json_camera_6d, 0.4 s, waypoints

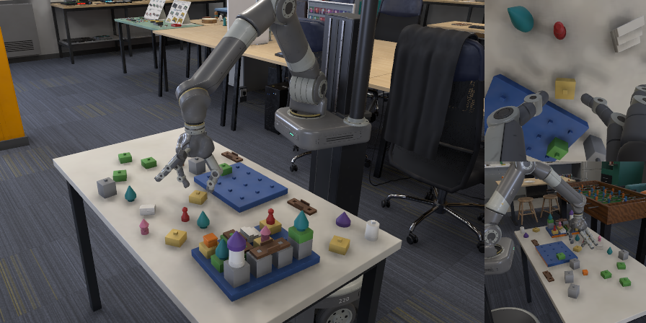R -140 68 1343, 0 91 42, -93 -15 33, 60, tips 0 -43 176, 30 123 159, 0 40 178, -30 125 157. Base. Camera 684, 0 -91 -42
{"arm": {"position": [-0.140, 0.068, 1.343], "rotation": [-0.363, 0.396, -0.843, -0.932, -0.153, 0.330], "gripper": 0.060, "thumb": [0.000, -0.043, 0.176], "index": [0.030, 0.123, 0.159], "middle": [0.000, 0.040, 0.178], "ring": [-0.030, 0.125, 0.157]}, "base": [0.000, 0.000, 0.000]}

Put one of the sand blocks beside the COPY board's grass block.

{"arm": {"position": [-0.141, 0.102, 1.358], "rotation": [-0.370, 0.391, -0.842, -0.929, -0.157, 0.336], "gripper": 0.061, "thumb": [0.000, -0.043, 0.176], "index": [0.030, 0.125, 0.157], "middle": [0.000, 0.040, 0.178], "ring": [-0.030, 0.125, 0.157]}, "base": [0.000, 0.000, 0.000]}
